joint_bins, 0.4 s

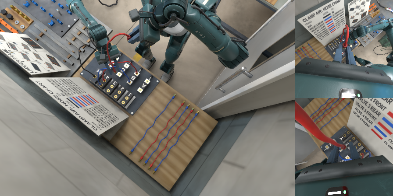R joints 85 29 -78 104 78 -65 16, 488 26 275, 30 52 -80, 87 -49 1, 32. L joints 130 43 -75 95 119 -89 15, 408 114 592, 39 -47 -79, -77 -64 0, 12. Torso joints 486. Base. Camera 640 366 1208, -15 -12 -98, -62 79 0

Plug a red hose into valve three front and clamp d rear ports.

128 128 128 128 128 128 128 72 128 128 128 128 128 128 128 1 128 128 128 128
